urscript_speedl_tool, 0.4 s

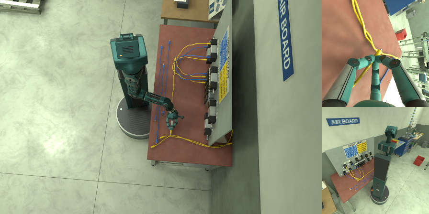R 143 2071 474, -6 61 -79, -89 -39 -24, 0, tips 0 -10 154, 5 3 152, -9 5 154. Base. Camera 2122, 3 95 30, 100 -3 0

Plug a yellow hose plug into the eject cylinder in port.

speedl(in_tool([0.105, 0.043, 0.053, 0.02, 0.04, -0.02]), a=5)
rq_move(255)
set_thumb([0.000, 0.000, 0.000])
set_index([0.000, 0.000, 0.000])
set_middle([0.000, 0.000, 0.000])
set_base([0.000, 0.000, 0.000])
